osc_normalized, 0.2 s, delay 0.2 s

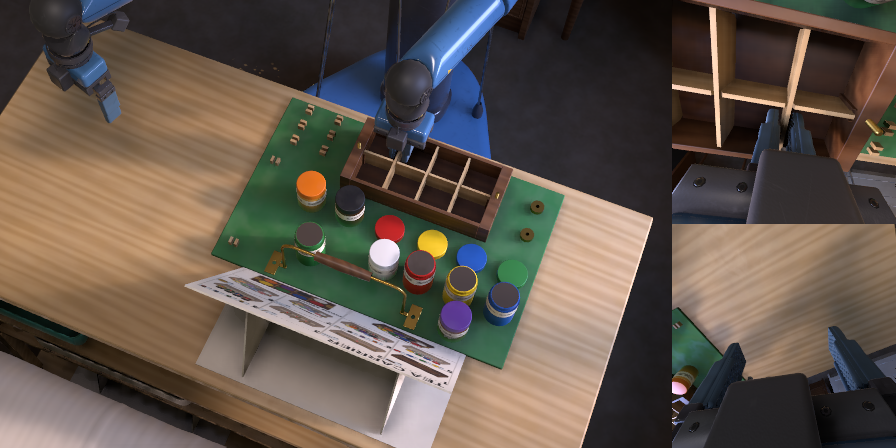R 602 -302 233, 0 0 -100, -20 -98 0, 94. L 348 160 46, 0 0 -100, 10 -99 0, 14. Base. Camera 1191 489 1614, -38 -21 -90, -48 88 0

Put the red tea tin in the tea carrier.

[0.000, 0.000, 0.000, 0.000, 0.000, 0.000, -1.00, 0.005, 0.001, 0.061, 0.000, 0.000, 0.000, -0.15, 0.000, 0.000, 0.000]
